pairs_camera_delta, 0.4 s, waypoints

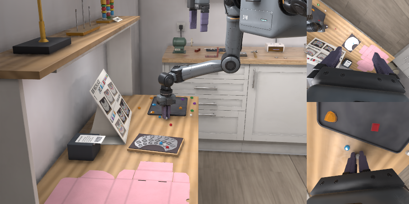R 70 78 1908, 1 95 32, 92 -13 37, 13. L 183 -306 1411, 1 95 32, 30 31 -90, 94. Base. Camera 709, -1 -95 -32

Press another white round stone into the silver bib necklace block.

R: position x=-1 y=-13 z=-10 grip=-13 | base forward=+0 left=+0 turn_left=+0.0
